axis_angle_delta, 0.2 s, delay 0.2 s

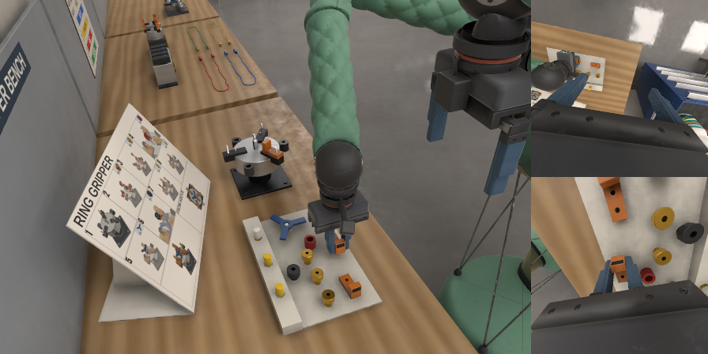R 736 98 36, -1 0 -100, 100 4 -1, 22. L 655 302 375, 0 0 -100, 0 100 0, 110. Camera 964 657 686, -13 -78 -61, -97 24 -10

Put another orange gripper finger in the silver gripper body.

right position: 0.2 -1.1 6.6; rotation: -0.05 0.04 -1.00 0.9; gripper: 0.0
left position: 0.0 0.0 0.0; rotation: 0.55 -0.84 0.03 0.1
